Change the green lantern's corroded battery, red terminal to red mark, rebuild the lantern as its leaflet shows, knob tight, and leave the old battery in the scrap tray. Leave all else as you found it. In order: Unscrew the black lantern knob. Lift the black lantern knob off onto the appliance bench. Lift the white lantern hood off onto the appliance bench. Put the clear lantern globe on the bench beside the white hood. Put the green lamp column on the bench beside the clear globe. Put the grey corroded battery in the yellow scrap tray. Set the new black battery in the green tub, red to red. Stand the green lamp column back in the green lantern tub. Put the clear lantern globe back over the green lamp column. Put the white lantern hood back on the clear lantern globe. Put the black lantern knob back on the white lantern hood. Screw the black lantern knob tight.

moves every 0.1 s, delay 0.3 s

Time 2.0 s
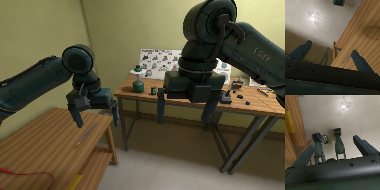C530 R531549302500600505600500505110e594530302 L464567318499600501400499496110e399546293 E498530

hold
R500498500 L500498500
R500494500e500494500 L500494500e500494500
R500488500e500487500 L500488500e500487500
R500482500e500481500 L500482500e500481500
R500477500e500478500 L500478500e500478500
R500473500e499476500 L500473500e501476501
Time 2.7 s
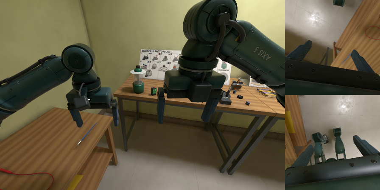C530 R531548302500600505600500505110e594530302 L464566318499600501400499496110e399546293 E498530

R500475500e499477500 L500475500e501477501
R500479500e500479500 L500479500e500479500
R500480500e500480500 L500480500e500480500
R500480500e500480500 L500479500e500480500
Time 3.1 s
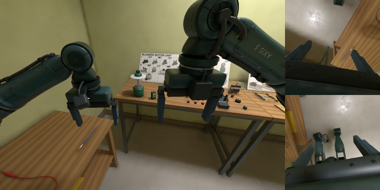C530 R533547304500600505600500505110e595529304 L465565319499600501400499495110e400545294 E498530

R500481500e500480500 L500480500e500480500
R500479500e500479500 L500479500e500479500
R500479500e500479500 L500479500e500479500
R500479500e500479500 L500480500e500479500
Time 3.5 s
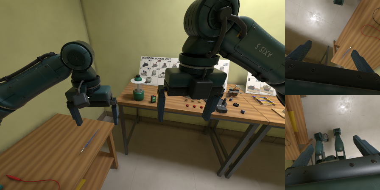C530 R530552305500600505600500505110e592534304 L462569320499600501400499496110e398550297 E498530

R500479500e500479500 L500480500e500479500
R500479500e500480500 L500479500e500479500
R500482500e500481500 L500481500e500481500
R500482500e500481500 L500482500e500481500
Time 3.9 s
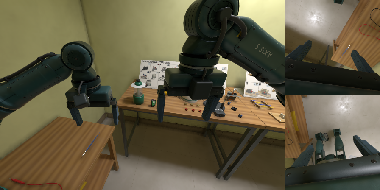C530 R531548306500600505600500504110e593530306 L463566322499600501400499496110e399546298 E498530

R500482500e500481500 L500482500e500481500
R500484500e501482500 L500484500e499483499
R500490500e501487500 L500490500e499487499
L500496500
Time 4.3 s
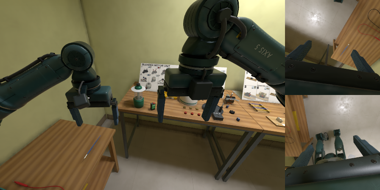C531 R532548302500600505600500504110e594531302 L464566318499600501400499497110e400547294 E498530

hold
hold
hold
hold
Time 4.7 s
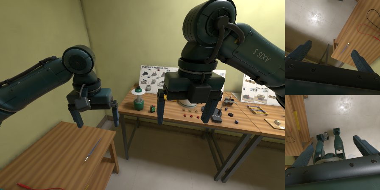C530 R536551303500600505600500504110e599532302 L469568319499600501400499497110e404547295 E498530

hold
B505500500
B513499500
B523498500
B531497499
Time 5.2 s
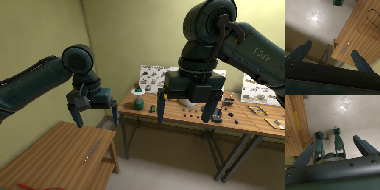C530 R536550303500600505600500504110e599532302 L469568319499600501400499497110e404547295 E498530

B539497499
B546496499
B552495500
B558495500
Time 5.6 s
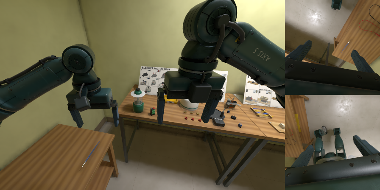C530 R532550303500600505600500504110e595531302 L465567319499600501400499497110e400547296 E498530

B563495499
B566494499
B568494499
B570494499
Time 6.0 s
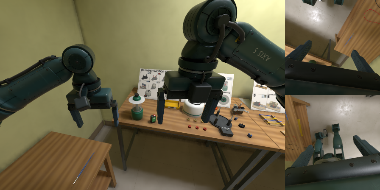C530 R534551307500600505600500505110e597532303 L467568322499600501400499496110e402548294 E498530

B570494499
B569494499
B566495499
B563495499
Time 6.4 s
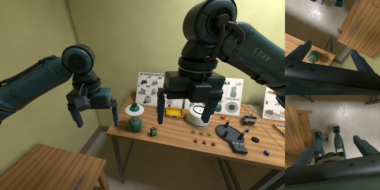C531 R532551306500600505600500506110e594532303 L464569320499600501400499494110e400548291 E498530

B559495499
B554495499
B548496499
B541496500
